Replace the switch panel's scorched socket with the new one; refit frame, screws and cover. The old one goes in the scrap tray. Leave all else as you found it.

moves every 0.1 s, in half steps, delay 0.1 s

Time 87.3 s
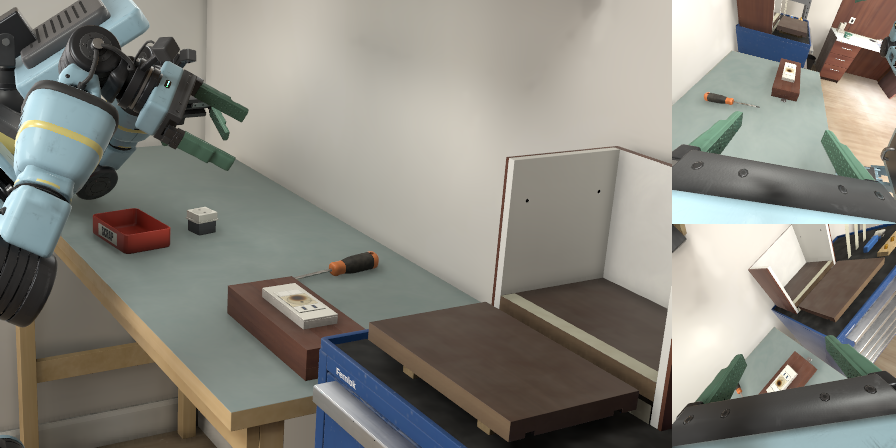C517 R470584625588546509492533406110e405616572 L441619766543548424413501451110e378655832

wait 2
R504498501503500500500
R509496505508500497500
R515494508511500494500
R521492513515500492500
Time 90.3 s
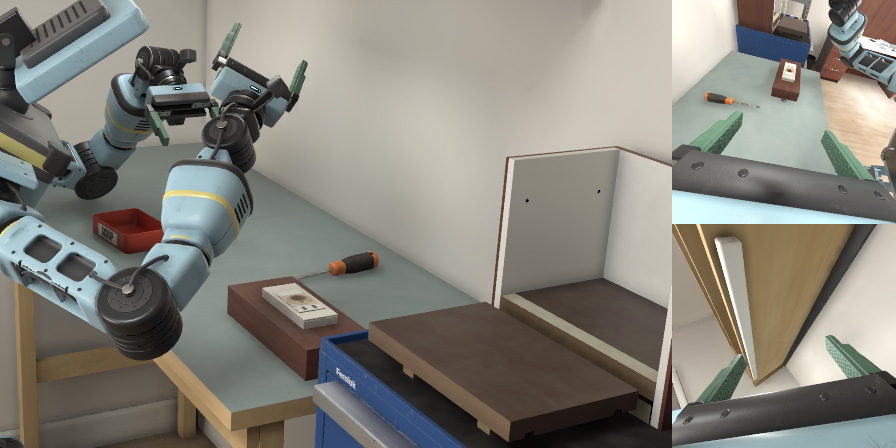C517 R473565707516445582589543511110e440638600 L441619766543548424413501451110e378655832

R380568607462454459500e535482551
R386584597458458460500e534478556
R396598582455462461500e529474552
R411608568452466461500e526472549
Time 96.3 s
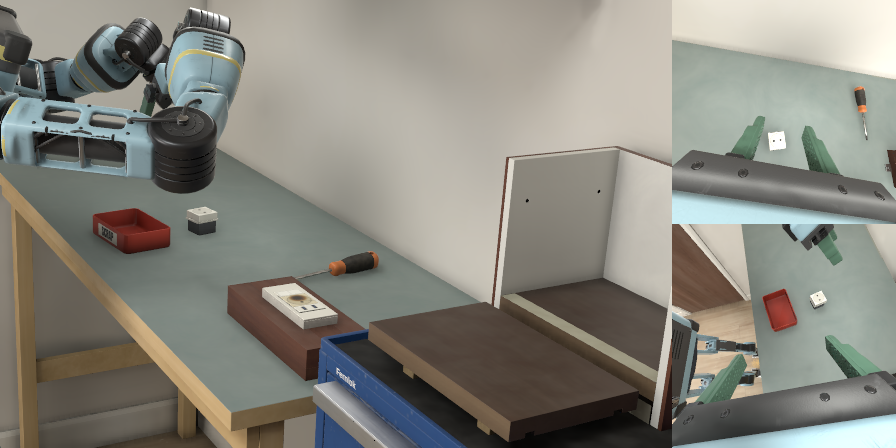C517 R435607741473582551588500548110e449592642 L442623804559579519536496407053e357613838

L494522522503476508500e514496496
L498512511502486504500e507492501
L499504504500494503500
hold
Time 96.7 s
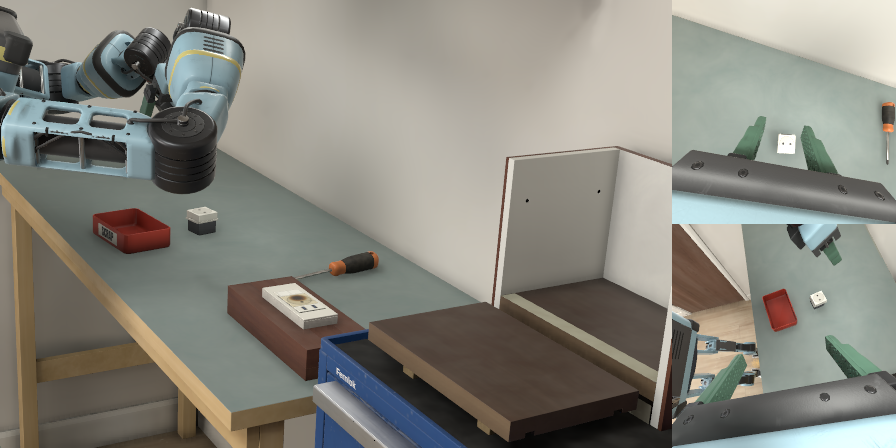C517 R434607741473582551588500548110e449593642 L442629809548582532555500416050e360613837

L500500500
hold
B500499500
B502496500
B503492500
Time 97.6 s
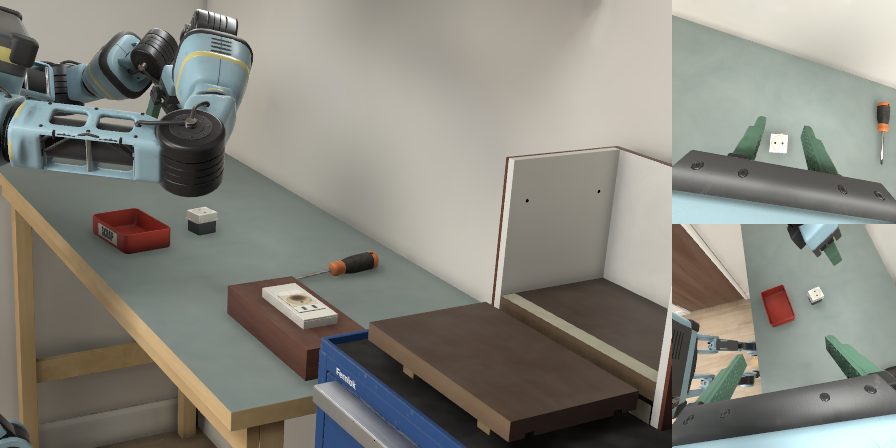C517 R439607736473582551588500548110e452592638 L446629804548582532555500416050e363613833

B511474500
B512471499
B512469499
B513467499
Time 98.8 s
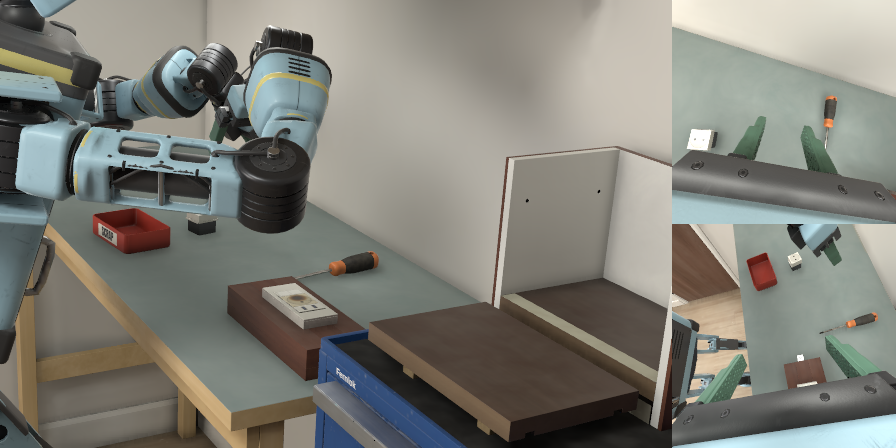C517 R470607699473582551588500547110e482592602 L477629768548582531554500416050e394613798

B514465499
B513466499
B513468499
B512471499
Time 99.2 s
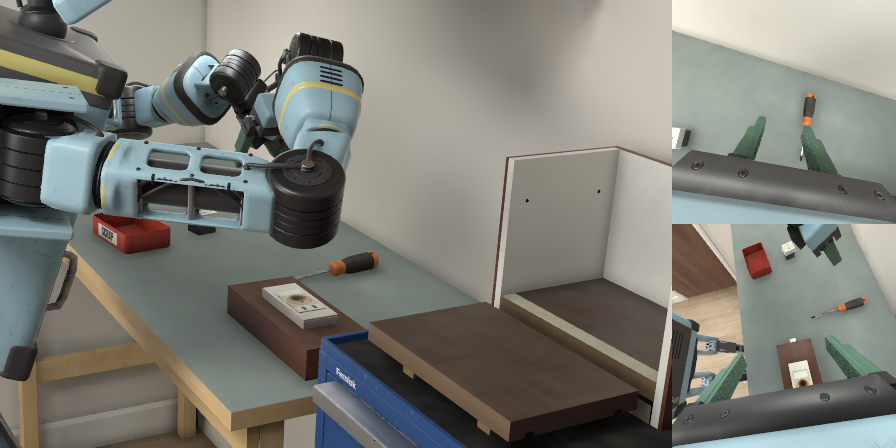C517 R480607686473582551588500547110e492592589 L488629755548582531554500416050e405613785

B511474499
B509477500
B508481500
B506484500
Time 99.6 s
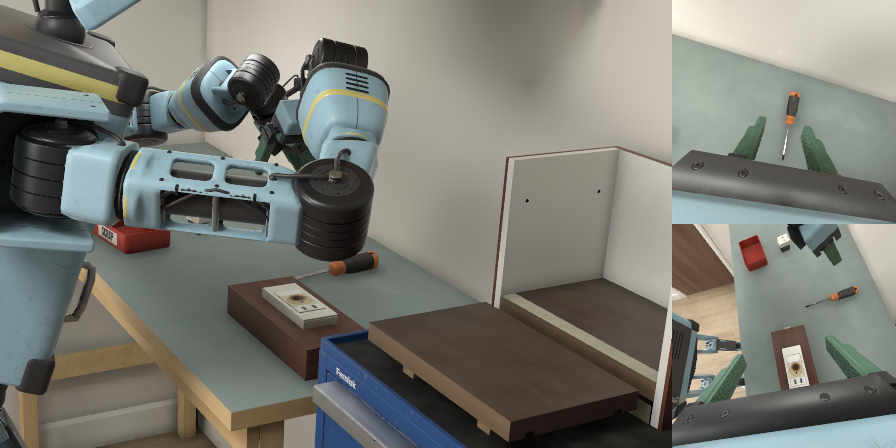C517 R488607677473582551588500547110e500592579 L496629745548582531554501416050e414613775

B505487500
B504491500
B502495500
hold
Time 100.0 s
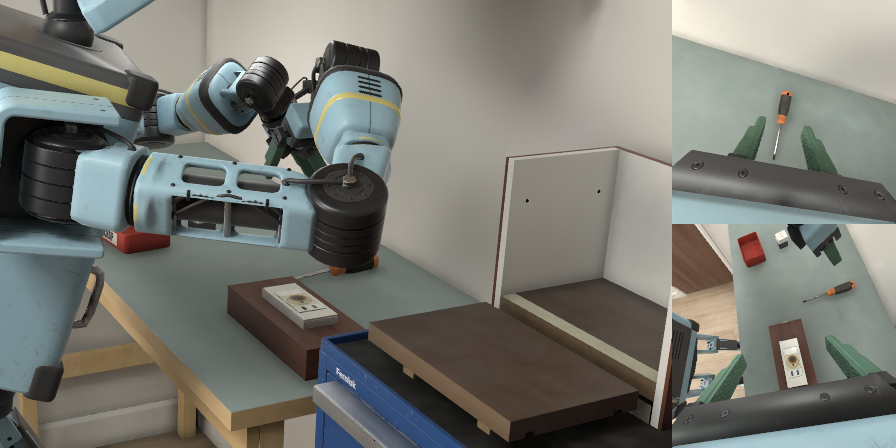C517 R491607673473582551588500547110e504592575 L499628741548582531554501416050e418613770

hold
hold
hold
hold
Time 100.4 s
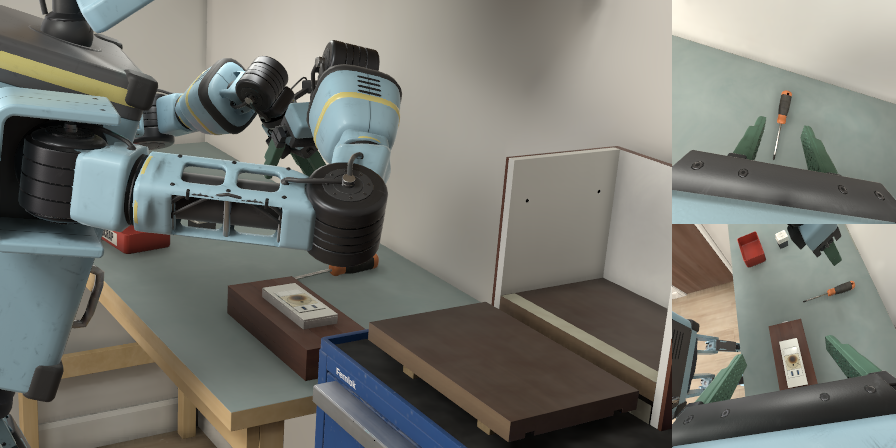C517 R491607673473582551588500547110e505592574 L499628741548582531554500416050e418613770

R500514500500500500497
R500530500500500500491
R501552498
R501570496500500500491
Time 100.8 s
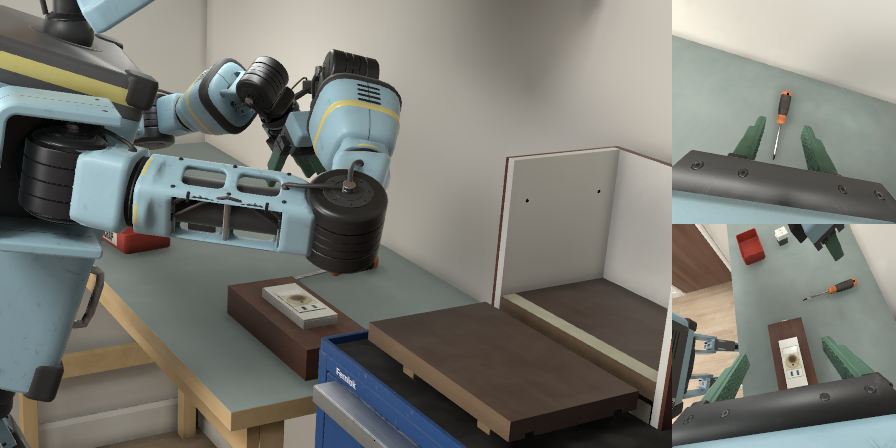C517 R491610673473582551588500547101e504594574 L499629741548582531554500416050e418613770

R501588496
R501598496500498500491
R502604494
R502604494500500500495
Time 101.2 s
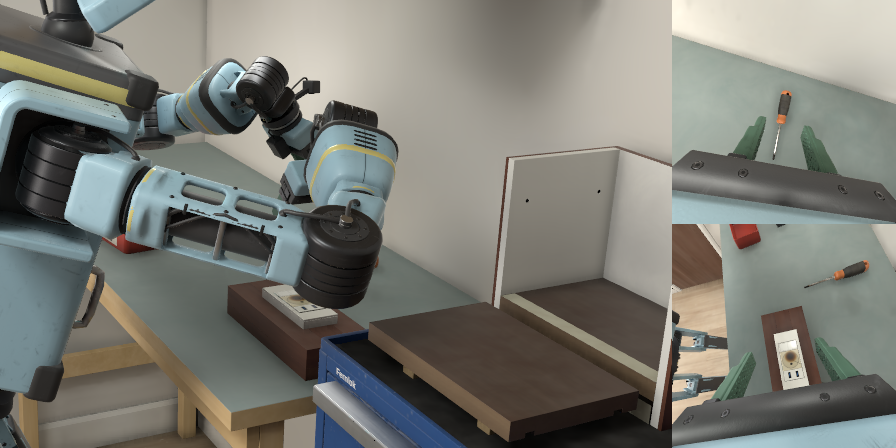C517 R492631672473582551588500548083e502604570 L499629741548582531554500416050e418613770

R501600493
R500594494
R500580497
R500564500
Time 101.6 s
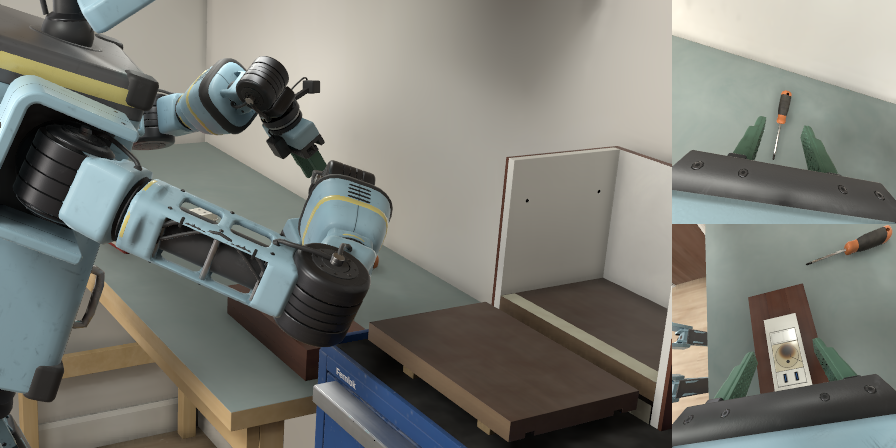C517 R492652671473582550588500548078e499615567 L499628741548582531554500416050e418613770

R500546500
R499530502
R500514500
hold
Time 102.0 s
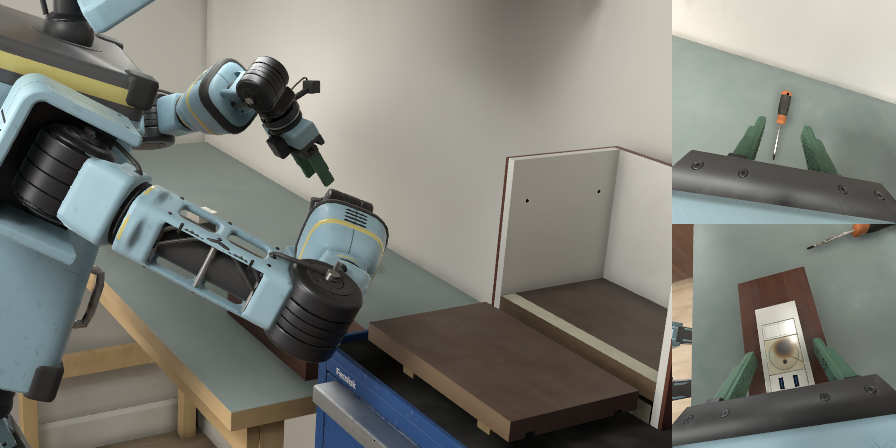C517 R492660671473582551588500548078e496620567 L499628741548582531554500416050e418613770

hold
R500500500500500500460
R500500500500500500460
R500500500500500500460
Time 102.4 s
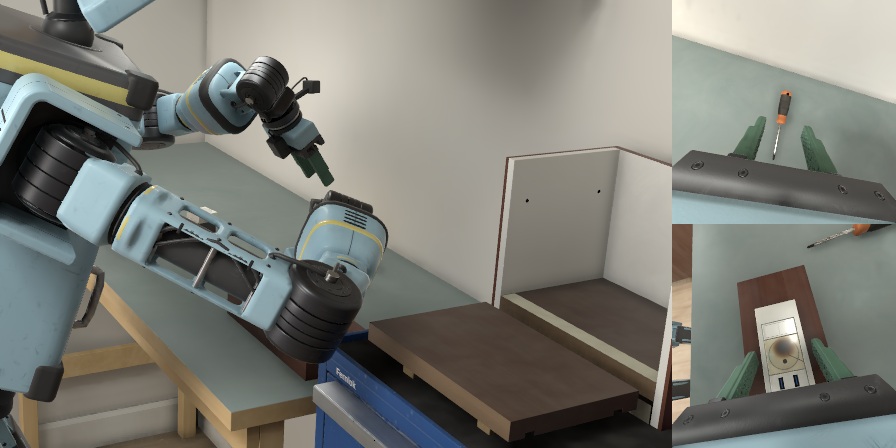C517 R492661671473582551588500548067e496621567 L499628741548582531554500416050e418613770

R500500500500500500460
R500500500500500500490
R500500500500500500490
R500500500500500500490
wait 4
R500490500 L504512501
R502478501 L507528504
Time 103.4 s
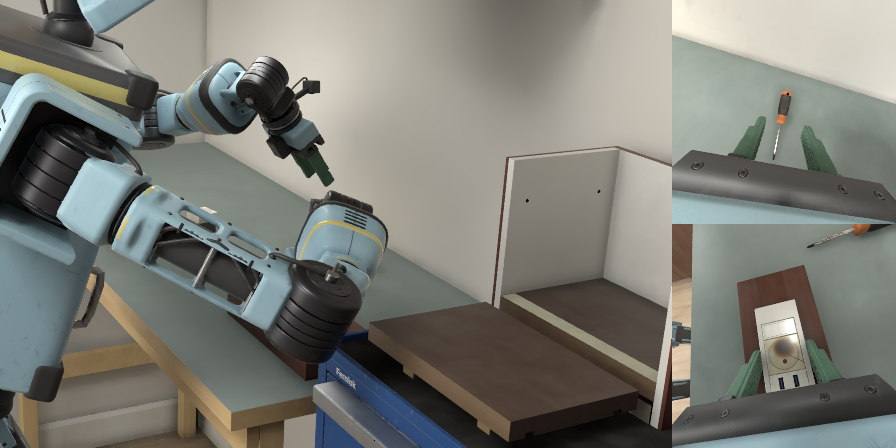C517 R492661671473582551588500548059e496621567 L499629741548582531554500416050e418613770

R507458504 L513548506
R519456506 L519562509
R552472513 L525580511
R584494520 L529586512
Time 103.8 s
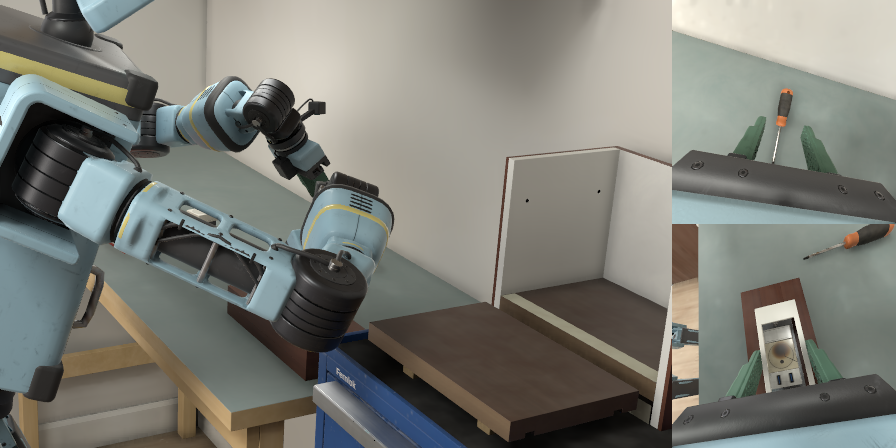C517 R495653672473582551588500548059e498617568 L503640743548582531554500416050e417617769

R599504523 L528582511
R601506524 L522568508
R598514524 L513548506
R589528522 L507530504
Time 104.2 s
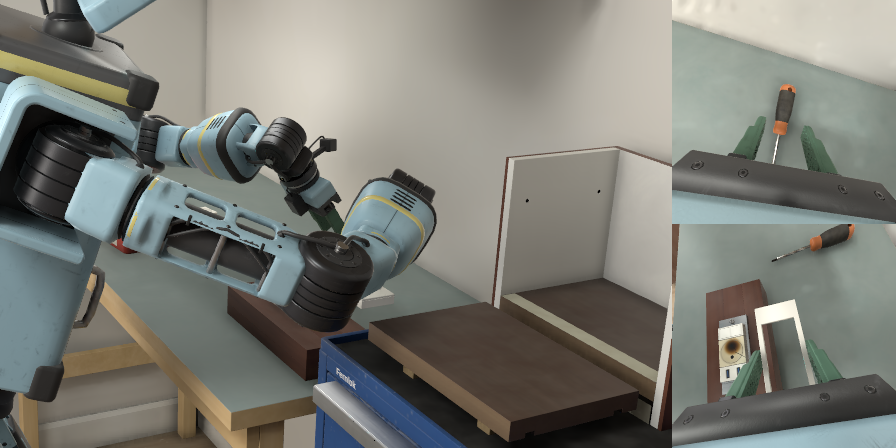C517 R516654677472582551588500548059e500615577 L508656745548582531554501416050e416623766

R562554514 L503514503
R530572505 L502504501
R509570502 L500500500500498500500
R502554501
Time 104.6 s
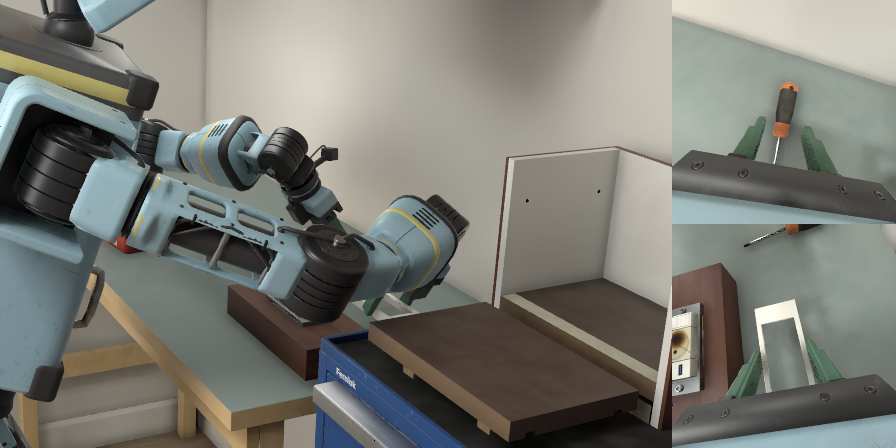C517 R527666679472582551588500548059e499616587 L509660745548582531554501416050e415624766

R500538500
R500526500
R500512500
hold
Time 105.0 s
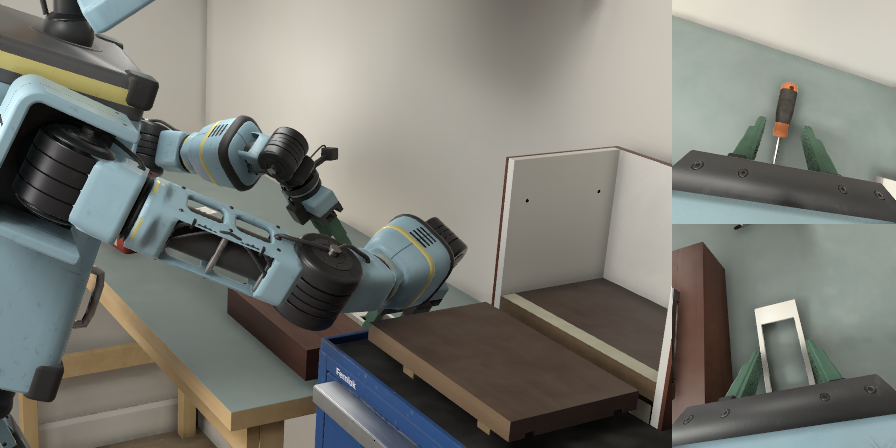C517 R527673679473582551588500548059e497620589 L509659745548582532555500416050e416625765

hold
hold
R500500500500500500519 L501514498
L501532498498502499500
L500550500
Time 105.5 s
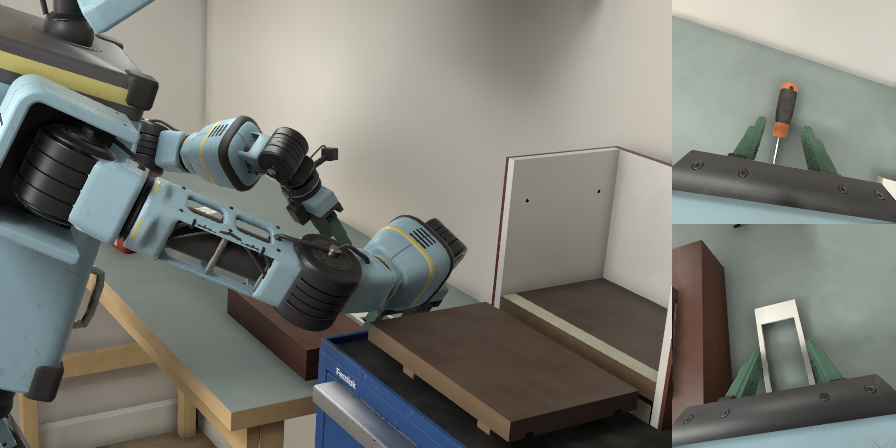C517 R527673679473582551588500548059e497620589 L509659745548582532555500416050e416625765

R500498500 L499556502
R500486500 L501546498
R500474500 L501532498
R500458500 L500516500
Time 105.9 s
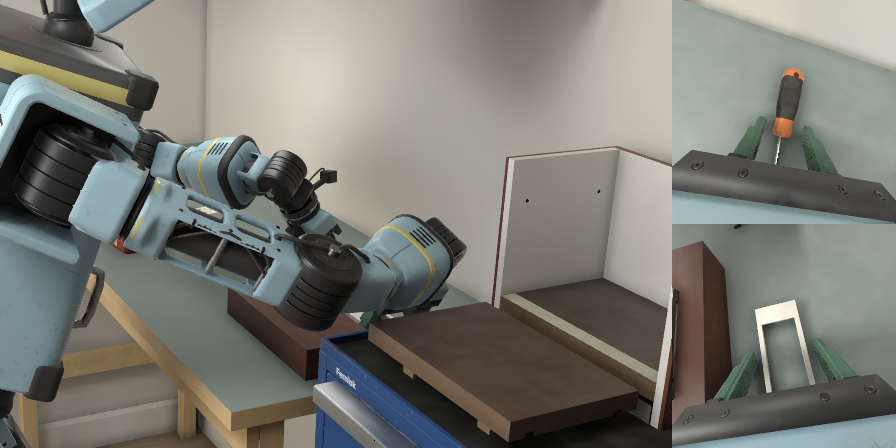C517 R527672679473582551588500548078e497620589 L509671745548582531554500416050e414629764

R500448500
R500454500
R499470502
R499486502
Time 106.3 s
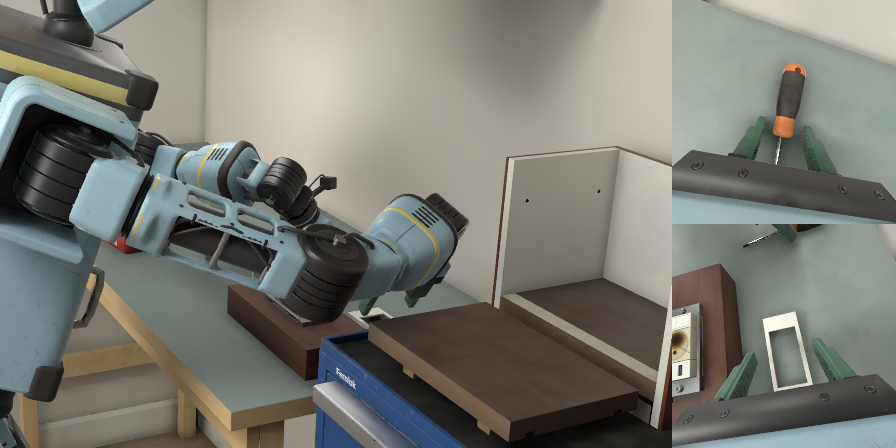C517 R527663679473582551588500548078e499616587 L509673745549582531554500416050e413630763

hold
hold
L500498500500500500460
L500498500500500500460
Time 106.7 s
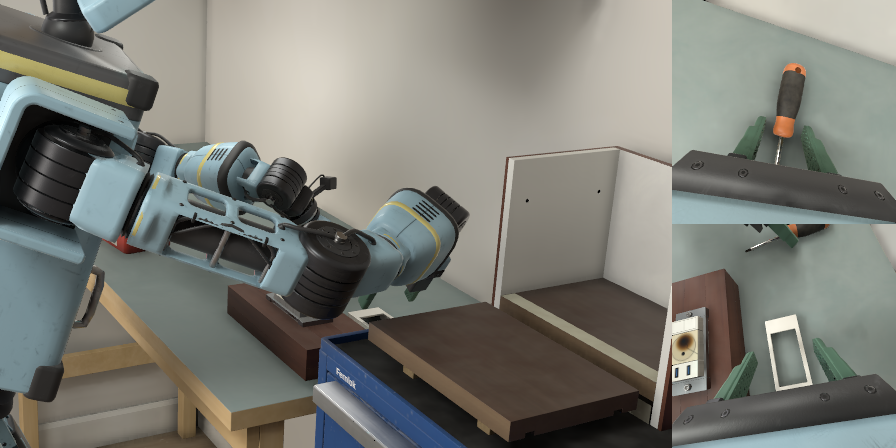C517 R527661679473582551588500548078e499615587 L509673745548582531554500416050e413630763

L500500500500500500460
L500500500500500500469
hold
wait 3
R504490493 L500488500
